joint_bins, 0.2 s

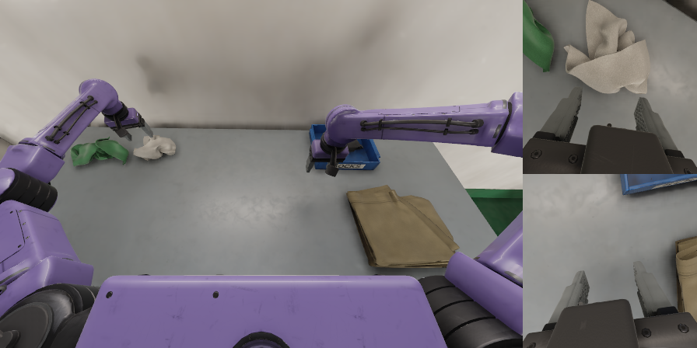R joints 135 43 40 117 -52 -71 78, 461 -196 962, 8 0 -100, -2 -100 0, 60. L joints 86 56 94 59 -69 -94 48, 633 492 945, 19 7 -98, 27 -96 -2, 70. Torso joints 751. Base. Head 0 57. Camera 120 0 1453, 54 0 -84, 0 -100 0

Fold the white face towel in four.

129 130 127 129 128 127 128 163 125 135 134 133 126 126 131 191 127 128 128 123 128 128
